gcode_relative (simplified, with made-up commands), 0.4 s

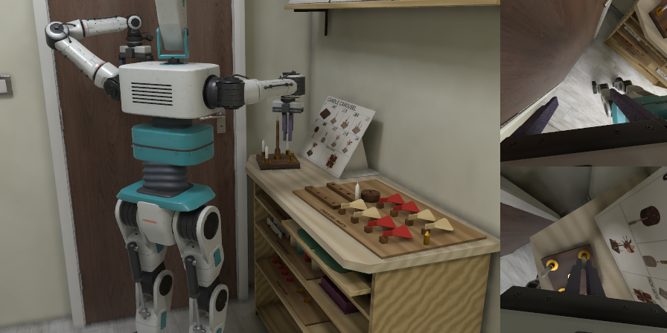R 611 -208 953, 0 0 -100, 13 -99 0, 12. L 262 326 1198, 0 0 -100, 0 -100 0, 128. Base. Camera -1441 -1078 1492, 85 44 -29, 46 -89 -1

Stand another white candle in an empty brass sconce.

T1 G91 G1 X1.3 Y-1.0 Z-3.3 A0.0 B0.0 C0.0 S0.0
